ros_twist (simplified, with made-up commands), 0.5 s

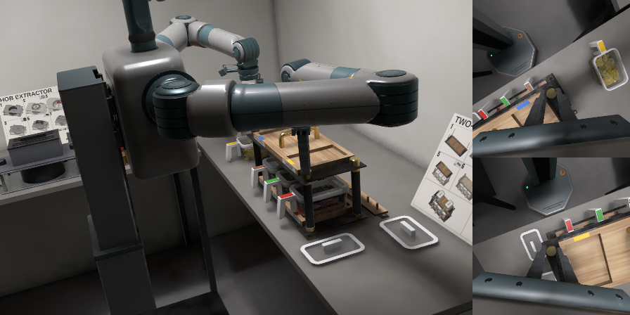R 411 -101 215, 0 0 -100, 48 88 -1, 27. L 413 299 215, 0 0 -100, 39 92 0, 27. Base. Camera -117 -1295 820, 25 89 -39, 94 -32 -12

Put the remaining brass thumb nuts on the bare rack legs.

right_twist: {linear: {x: -0.003, y: -0.001, z: 0.000}, angular: {x: -0.01, y: 0.00, z: -0.79}}
right_gripper: {position: 0.042}
left_twist: {linear: {x: 0.000, y: 0.000, z: -0.001}, angular: {x: 0.01, y: 0.01, z: -0.79}}
left_gripper: {position: 0.042}
cmd_vel: {linear: {x: 0.000, y: 0.000}, angular: {z: 0.000}}
